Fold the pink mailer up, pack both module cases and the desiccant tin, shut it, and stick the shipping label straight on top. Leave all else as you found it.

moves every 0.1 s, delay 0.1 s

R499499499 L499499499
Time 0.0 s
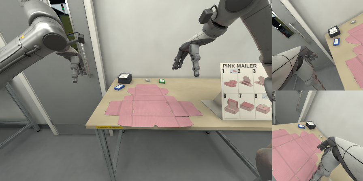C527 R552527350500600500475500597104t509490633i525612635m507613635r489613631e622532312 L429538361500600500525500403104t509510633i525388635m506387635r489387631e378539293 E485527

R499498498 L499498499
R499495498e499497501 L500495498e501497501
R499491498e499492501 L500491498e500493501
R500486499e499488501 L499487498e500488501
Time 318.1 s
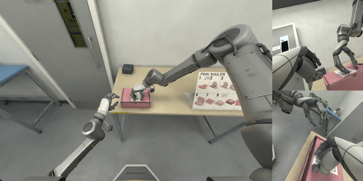C545 R503639363506600494402507518031t515528634i525574635m506575635r489574631e582531330 L466625350540553575500582442020t516468634i525431635m506432635r488431631e395640231 E500545

hold
R501503497m501502502 L500499499
R497503499
R486503505
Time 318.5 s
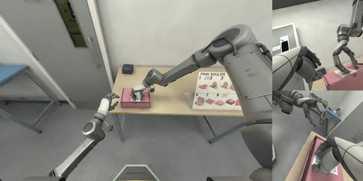C545 R503639363506600494402507518031t515528634i525574635m507575635r489574631e581531330 L466625349539553575500582442020t516468634i525431635m506432635r488431631e395640230 E500545

R479503514
R483501528
R493501539
R500501544m499508503
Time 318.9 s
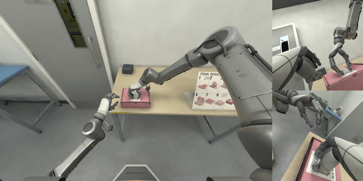C545 R497639373506600493402508518029t515528634i525574635m508571635r489574631e573534333 L466625350539553575500582442020t516468634i525431635m506432635r488431631e395640231 E500545

R505501537m499508503
R514502518m499508503
R520503496m499508503
R520504476
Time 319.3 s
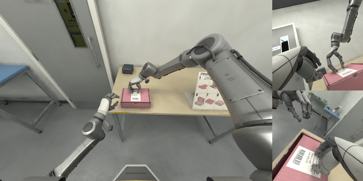C545 R500638381506600493402507518033t515528634i525574635m506580636r489574631e573536333 L466625349539553575500582442020t516468634i525431635m506432635r488431631e396640230 E500545

R516506461i500500501m500500502
R513506455m501499502
R512505461m501500502
R516505482m501500501
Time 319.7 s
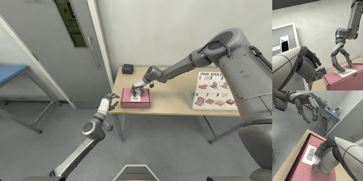C545 R504638368505600494402506518032t515528634i525574636m506576636r489574631e582531330 L466625349539553575500582442020t516468634i525431635m506432635r488431631e395640230 E500545

R518504505m501500501
R515504527
R508503539m500499501
R503503544m499501501
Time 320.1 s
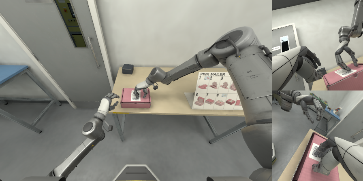C545 R510639375506600493402507518029t515527634i525574636m507572635r489574631e582534331 L466625350539553575500582442020t516468634i525431635m506432635r488431631e395640231 E500545

R501502539
R501502523m499505502
R501502508m499507503
hold
